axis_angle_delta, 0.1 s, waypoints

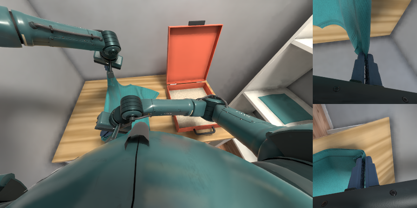R 289 179 123, 0 66 -75, 0 75 66, 5. L 614 180 208, 50 38 -78, 0 90 44, 4. Base. Camera 103 -10 534, 60 -8 -80, -13 -99 0

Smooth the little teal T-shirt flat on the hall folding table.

right position: 0.3 1.3 -1.3; rotation: -0.98 0.19 0.02 1.6; gripper: 0.6
left position: -0.2 1.4 -1.7; rotation: 1.00 0.02 0.03 0.6; gripper: 0.5
